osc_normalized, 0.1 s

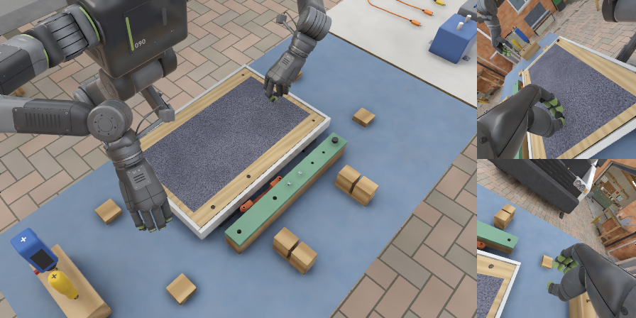R 521 -325 181, 0 1 -100, 97 -26 0, 30, tips 15 25 124, 21 69 125, 4 70 125, -13 70 121, -28 72 109. L 417 180 106, 1 0 -100, 8 100 0, 9, tips 15 -34 124, 23 -58 125, 6 -59 125, -10 -43 56, -22 -41 51. Base. Camera 925 -498 904, -42 43 -80, 71 70 0

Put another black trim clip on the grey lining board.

[0.000, 0.000, 0.000, 0.000, 0.000, 0.000, 0.38, 0.000, 0.000, 0.000, 0.000, 0.000, 0.000, 0.000, 0.000, 0.000, 0.000, 0.000, 0.000, 0.000, 0.000, 0.000, -0.174, 0.039, -0.005, 0.000, 0.000, 0.000, 1.00, 0.000, 0.000, 0.000, 0.000, 0.000, 0.000, 0.000, 0.000, 0.000, 0.000, 0.000, 0.000, 0.000, 0.000, 0.000, 0.000, 0.000, 0.000]
